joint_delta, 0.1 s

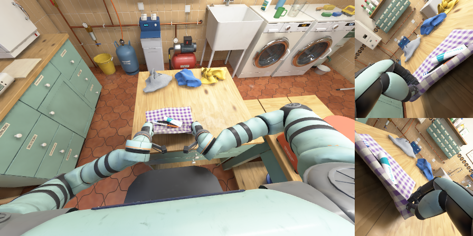R joints 54 47 -94 133 35 -114 144, 348 -119 877, 21 0 -98, 98 0 21, 0, tips 13 38 102, 17 48 105, 3 43 103. L joints 21 30 -57 135 25 -119 105, 346 87 910, 21 0 -98, -98 0 -21, 0, tips 7 -41 100, 16 -43 104, 3 -49 105. Torso joints 309. Base. Head -6 54. Camera 95 -8 1424, 53 -6 -85, -10 -100 1

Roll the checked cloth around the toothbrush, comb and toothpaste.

R480491491501478479512500t502517491i499483492m500496498 L488514461504455515522500t508484492i500513493m501509496
